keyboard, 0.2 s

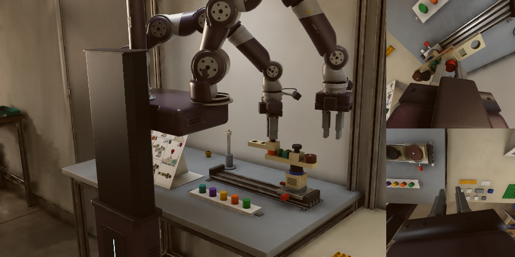R 394 341 1244, 0 100 0, 85 0 -53, 25. L 260 401 1479, 0 100 0, -3 0 100, 26. Base. Camera 623, -1 24 97, 100 3 0

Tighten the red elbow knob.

L> x26
